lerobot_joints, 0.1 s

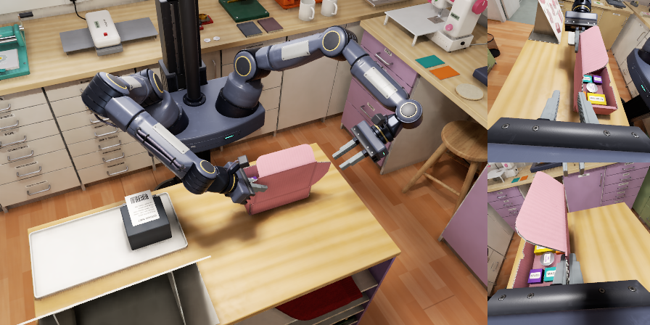R joints 12 49 29 83 18 50 -89, 540 16 144, -3 82 -57, 100 -3 -9, 2. L joints 24 49 15 50 21 95 -102, 580 243 202, -7 -82 -57, -100 3 8, 30. Torso joints 506. Base. Camera 1211 -355 1051, -62 29 -73, 40 92 2
{"right_j1.pos": 11.9, "right_j2.pos": 49.3, "right_j3.pos": 29.0, "right_j4.pos": 82.7, "right_j5.pos": 17.5, "right_j6.pos": 50.1, "right_j7.pos": -88.9, "right_grip.pos": 2, "left_j1.pos": 24.1, "left_j2.pos": 48.8, "left_j3.pos": 15.4, "left_j4.pos": 49.5, "left_j5.pos": 21.3, "left_j6.pos": 95.2, "left_j7.pos": -101.6, "left_grip.pos": 28, "t1.pos": 505.8, "forward.pos": 0.0, "left.pos": 0.0, "turn_left.pos": 0.0}

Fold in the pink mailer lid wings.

{"right_j1.pos": 12.1, "right_j2.pos": 49.6, "right_j3.pos": 28.9, "right_j4.pos": 83.1, "right_j5.pos": 17.5, "right_j6.pos": 49.5, "right_j7.pos": -89.3, "right_grip.pos": 0, "left_j1.pos": 24.4, "left_j2.pos": 54.4, "left_j3.pos": 15.0, "left_j4.pos": 45.5, "left_j5.pos": 20.4, "left_j6.pos": 94.5, "left_j7.pos": -103.6, "left_grip.pos": 42, "t1.pos": 505.4, "forward.pos": 0.0, "left.pos": 0.0, "turn_left.pos": 0.0}
